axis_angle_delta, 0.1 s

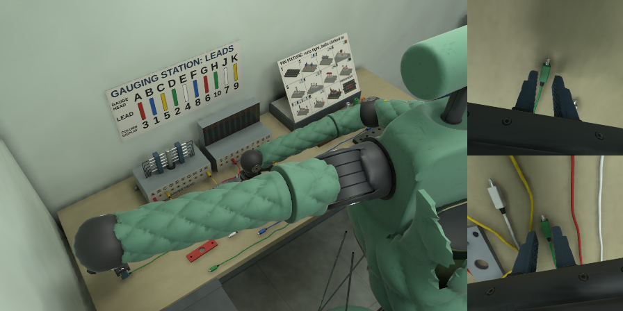R 517 328 39, 0 0 -100, -96 -28 1, 22. L 350 875 36, 0 0 -100, 96 29 0, 22. Base. Camera -453 634 1332, 68 -17 -72, -29 -96 -5

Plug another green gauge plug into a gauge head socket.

right position: -0.1 0.0 -1.6; rotation: 0.87 -0.31 0.39 0.1
left position: -0.1 0.1 -1.7; rotation: 0.17 0.02 0.99 0.2
base: 0.0 0.0 0.0
